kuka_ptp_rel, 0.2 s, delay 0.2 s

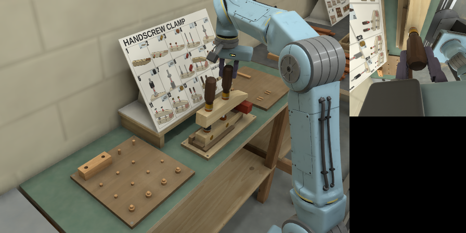R joints 17 14 -12 80 -30 105 6, 471 -200 225, 0 0 -100, -93 -38 0, 29. Torso joints 299. Base. Camera 16 562 665, 53 -63 -57, -76 -65 0

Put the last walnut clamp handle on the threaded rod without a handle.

PTP_REL {A1 -1.98, A2 0.65, A3 -3.73, A4 -0.56, A5 0.89, A6 0.40, A7 20.89}
GRIP(0.0)
